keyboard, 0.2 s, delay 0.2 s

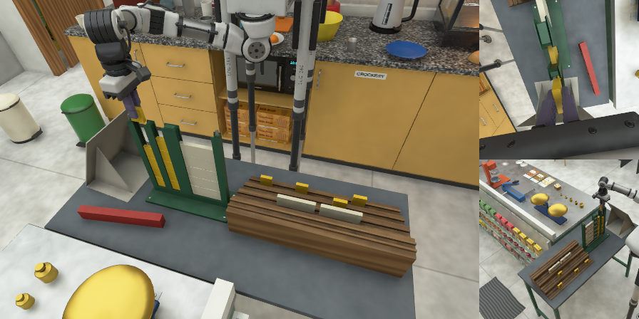R -305 454 645, 0 100 0, -32 0 -95, 11. Base. Camera 803, -4 71 70, 100 6 0

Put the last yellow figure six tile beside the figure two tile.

> f6 x11
